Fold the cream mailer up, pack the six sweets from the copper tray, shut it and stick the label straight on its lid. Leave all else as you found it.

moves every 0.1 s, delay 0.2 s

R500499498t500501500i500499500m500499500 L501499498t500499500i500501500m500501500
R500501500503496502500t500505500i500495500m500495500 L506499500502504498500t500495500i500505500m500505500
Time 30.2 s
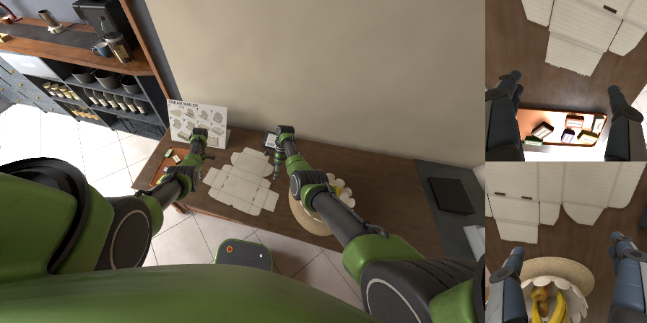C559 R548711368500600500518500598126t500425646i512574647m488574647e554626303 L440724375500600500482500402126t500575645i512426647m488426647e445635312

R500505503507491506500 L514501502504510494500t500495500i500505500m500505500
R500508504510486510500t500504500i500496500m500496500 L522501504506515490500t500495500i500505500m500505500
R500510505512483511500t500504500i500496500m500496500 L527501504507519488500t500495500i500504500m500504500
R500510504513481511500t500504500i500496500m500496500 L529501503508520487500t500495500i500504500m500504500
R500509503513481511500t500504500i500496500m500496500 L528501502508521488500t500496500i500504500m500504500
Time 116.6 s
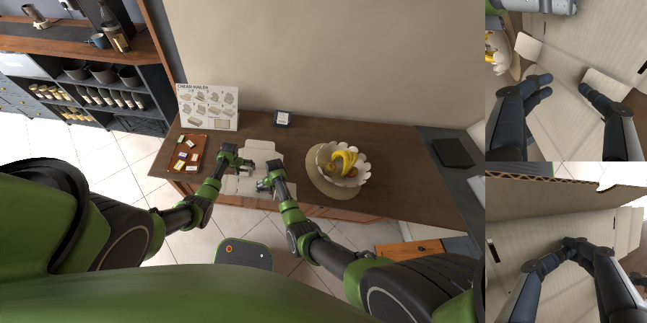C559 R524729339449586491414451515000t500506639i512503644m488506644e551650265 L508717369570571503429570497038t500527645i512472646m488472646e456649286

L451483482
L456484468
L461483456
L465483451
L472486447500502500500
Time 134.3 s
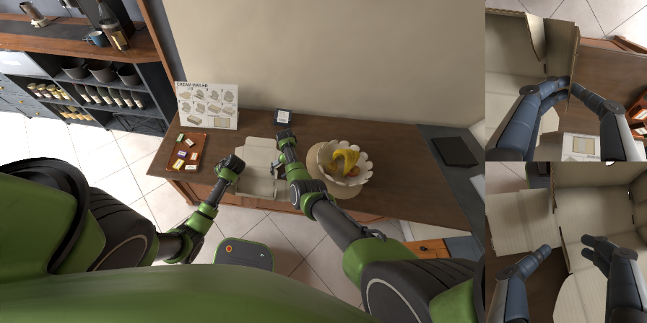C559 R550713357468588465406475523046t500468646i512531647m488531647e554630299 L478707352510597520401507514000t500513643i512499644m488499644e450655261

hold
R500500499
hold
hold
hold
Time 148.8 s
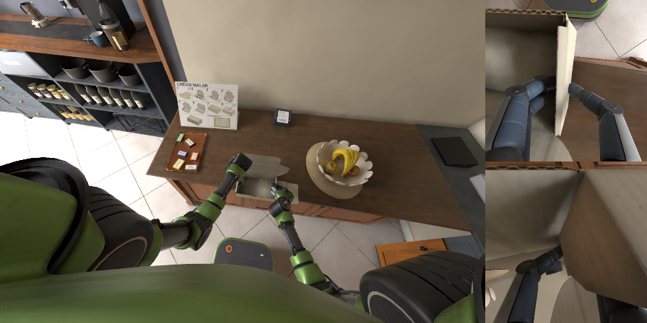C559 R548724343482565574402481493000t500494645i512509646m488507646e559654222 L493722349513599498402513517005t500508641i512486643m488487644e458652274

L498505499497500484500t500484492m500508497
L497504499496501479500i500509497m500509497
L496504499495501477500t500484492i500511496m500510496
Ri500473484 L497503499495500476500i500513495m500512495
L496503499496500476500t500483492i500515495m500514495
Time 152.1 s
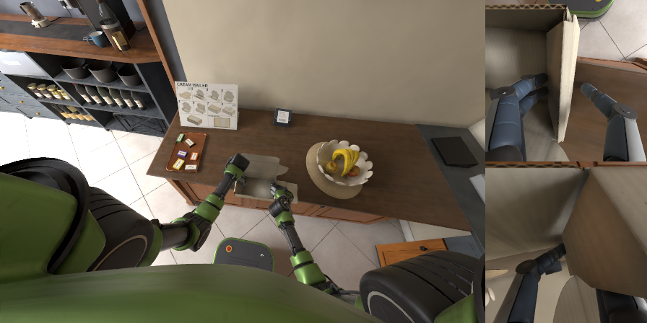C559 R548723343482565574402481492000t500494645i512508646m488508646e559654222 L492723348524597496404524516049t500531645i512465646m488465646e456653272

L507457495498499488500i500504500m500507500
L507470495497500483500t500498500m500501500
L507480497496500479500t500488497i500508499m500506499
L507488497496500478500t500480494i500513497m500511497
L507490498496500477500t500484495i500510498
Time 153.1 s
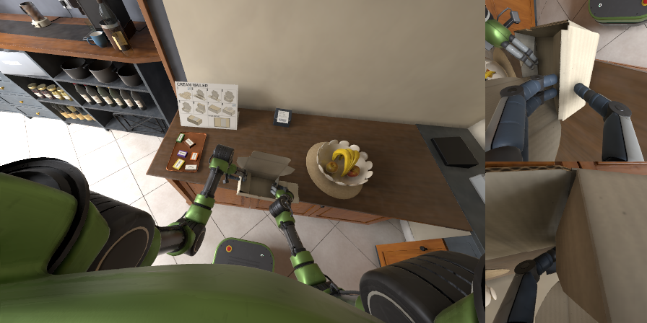C559 R549723343482565574402481493000t500492645i512508646m488504645e559654222 L498703346563577490424563512026t500522644i512479645m488479645e451654267

L509508499t500503500i500494501m500496501
Rt500529484i500473484m500482489 L508514499t500502500m500496501
L508518499
L506518499
L505517499t500492500
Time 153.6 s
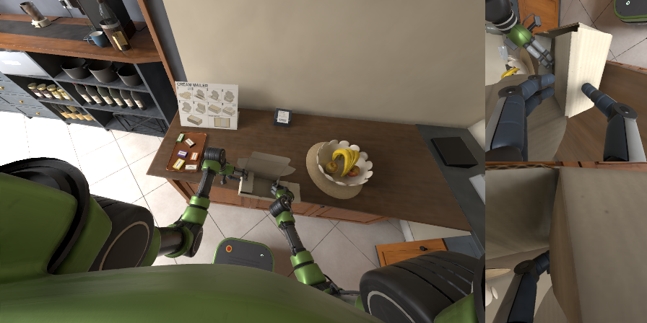C559 R549723343483564574402481494000t500492645i512509646m488503645e560654222 L499703346575565489435576510043t500534646i512474646m488473647e450654266

L504512499t500490500
Lt500489499
Lt500488499
Lt500488499
Ri500471482 Lt500487499
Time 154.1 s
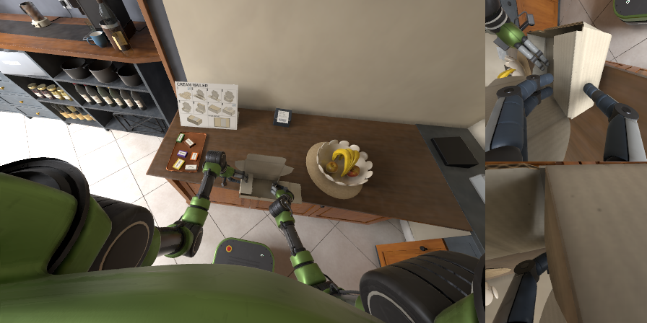C559 R549723343483564575402481494000t500492645i512509647m488504645e559654222 L499709346575565489436576510045t500535646i512473647m488472647e450654266

Lt500487499
Lt500487498
hold
L506500500500501498500t500488498
R499501499 L504501499t500488498
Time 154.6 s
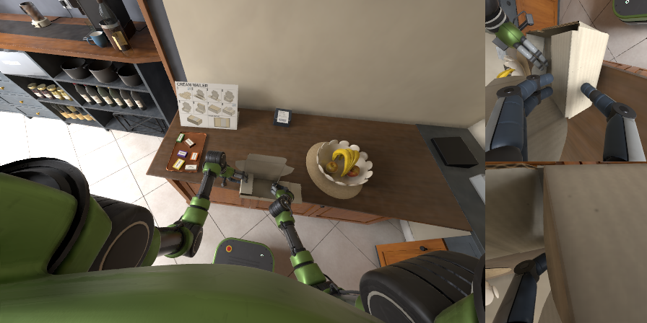C559 R549723343484564575402481494000t500492645i512509647m488504645e559654222 L499709346575565489435576510041t500531646i512473647m488472647e450654266

R505501498 L500503498
R506501498 L499503498t500488499
R505501498 L499503498
Lt500494499
Lt500497499
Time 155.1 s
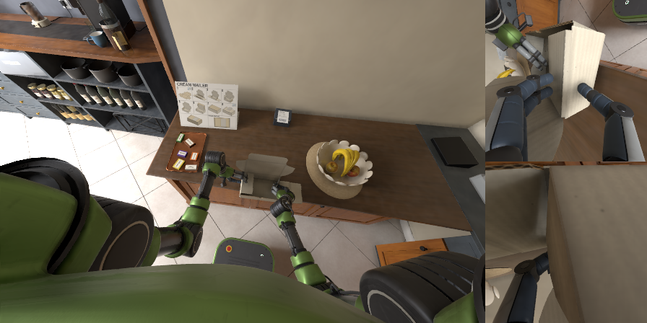C559 R551723343483564575402481493000t500493645i512509647m488505646e559654221 L498709345575565488436576510034t500524645i512473647m488472647e450654266

Lt500499500
Lt500501500
Lt500502500
Lt500502500
Rt500527485i500471481 Lt500502500
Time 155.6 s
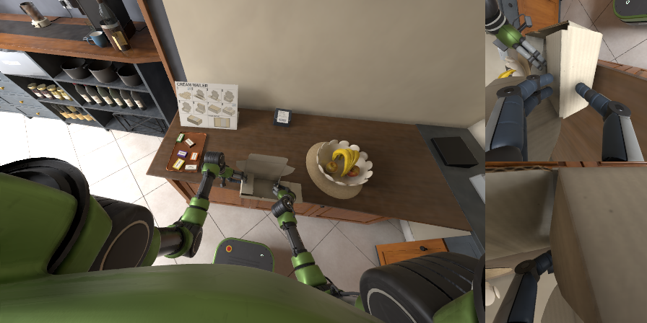C559 R551723343482564575402481493000t500493645i512509647m488505646e559654221 L498710345576564488437577510034t500524645i512473647m488472647e449654266

hold
Lt500501500
hold
L500500499500499501500
L500503498501497505500t500500501
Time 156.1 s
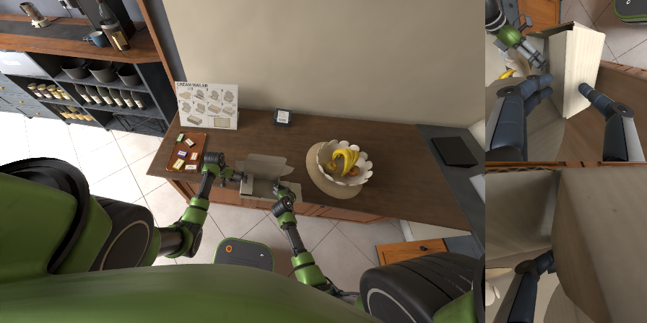C559 R551723343482564575402481493000t500493645i512508646m488506646e559654221 L498710345576564488437577510039t500528645i512473647m488472647e449654266

L500506497502494511500
L502509497502495516500t500499500
L504510497502496519500
L504507498502499515500
L503504499
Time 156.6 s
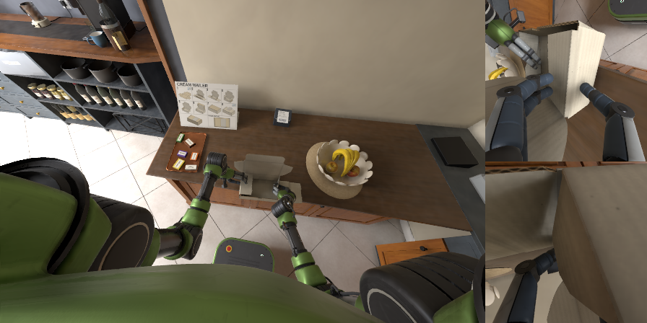C559 R551723343482564575402481493000t500493645i512508646m488506646e559654221 L498711345570571492430571508040t500530646i512473647m488472647e450654264

L501502499501500504500
hold
hold
hold
L498505500500500503500i500505500m500505500
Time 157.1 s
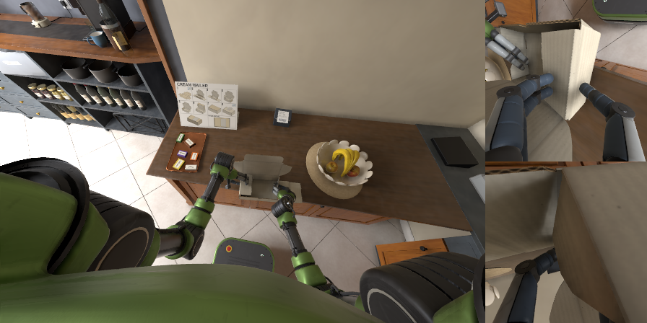C559 R551723343482564575402481493000t500493645i512508646m488507646e559654221 L499713345560580494421560508039t500529646i512473647m488472647e451654265

L497510500500500507500
L498515500501500512500i500501500m500502500
L500516500502500515500t500494498i500502499m500502499
L501512500502500513500t500494499i500502499m500502499
Lt500494499i500504499m500504499
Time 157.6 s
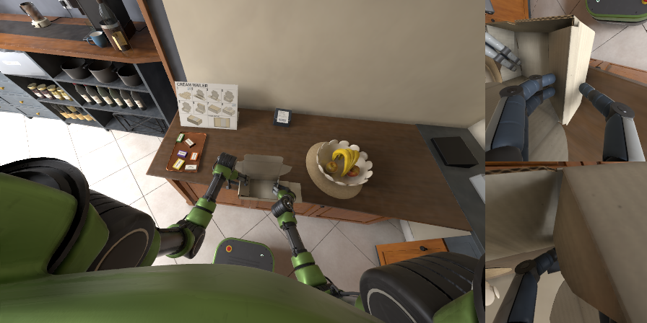C559 R551723343482564575402481493000t500493645i512508646m488507646e559654221 L498717345551586495415552509035t500527645i512475646m488476647e452654267

Lt500497500i500504499m500504499
Lt500497500i500505499m500505499
Lt500496499i500505499m500505499
Lt500495499i500505499m500505499
Lt500494499i500505499m500505499
